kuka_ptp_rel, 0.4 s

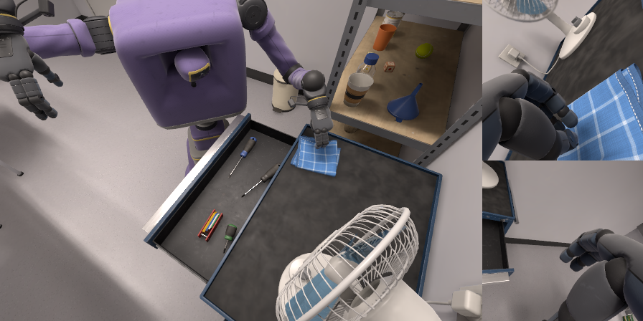R joints 122 59 -75 112 -92 98 -127, 438 -279 477, 0 0 -100, 100 0 0, 83, tips 17 -11 104, 26 92 107, 7 92 107. L joints 9 33 6 121 27 -71 0, 495 376 160, 32 14 -94, -94 17 -30, 2, tips 17 -31 105, 26 -49 107, 7 -49 107. Torso joints 409. Camera 903 47 772, -55 8 -83, 22 97 -6

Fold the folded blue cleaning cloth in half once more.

R: PTP_REL {A1 0.03, A2 0.04, A3 0.02, A4 0.07, A5 0.03, A6 0.03, A7 0.04}
L: PTP_REL {A1 -5.52, A2 0.84, A3 3.27, A4 2.91, A5 0.13, A6 4.33, A7 -1.74}
L: GRIP(22.2)
L: SET_thumb({thumb_x 0.0, thumb_y 10.0, thumb_z 1.1})
L: SET_index({index_x 0.0, index_y -9.8, index_z -0.1})
L: SET_middle({middle_x 0.0, middle_y -9.8, middle_z -0.1})
